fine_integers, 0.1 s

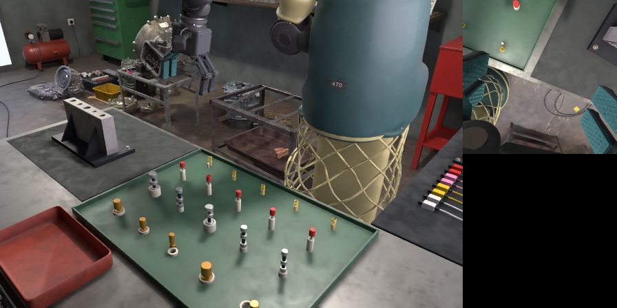R 612 -258 223, 2 -16 -99, 0 -99 16, 112. Camera 1323 344 522, -74 -48 -48, -55 84 0
61168,-25800,22288,29766,98,343,11191

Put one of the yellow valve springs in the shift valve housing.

61474,-23360,22165,30495,-979,308,11194
